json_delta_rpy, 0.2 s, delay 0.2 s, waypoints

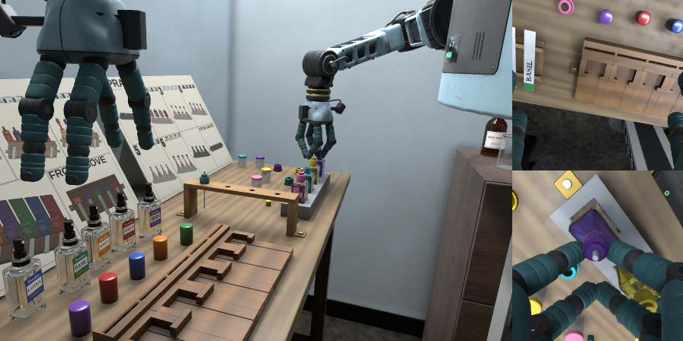R 316 -351 91, 0 0 -100, -64 77 0, 12, tips 18 -15 130, 19 13 130, -19 4 130, -19 -7 130. L 538 284 220, 0 0 -100, 0 -100 0, 112, tips 19 66 131, 19 -66 131, -19 -66 131, -19 66 131. Base. Camera 349 613 301, 11 -96 -27, -99 -13 4

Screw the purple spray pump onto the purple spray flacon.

{"right": {"position": {"x": 4.9, "y": -7.9, "z": -1.4}, "rotation": {"roll": 0.0, "pitch": 0.1, "yaw": -26.0}, "grip": 0.00, "thumb": {"thumb_x": 0.2, "thumb_y": 9.0, "thumb_z": -3.2}, "index": {"index_x": 0.0, "index_y": -15.7, "index_z": -6.8}, "middle": {"middle_x": 0.0, "middle_y": -16.7, "middle_z": -9.4}, "ring": {"ring_x": 0.0, "ring_y": 16.2, "ring_z": -8.5}}, "left": {"position": {"x": 0.0, "y": -0.2, "z": -0.1}}, "base": {"forward": 0.0, "left": 0.1, "turn_left": 0.0}}
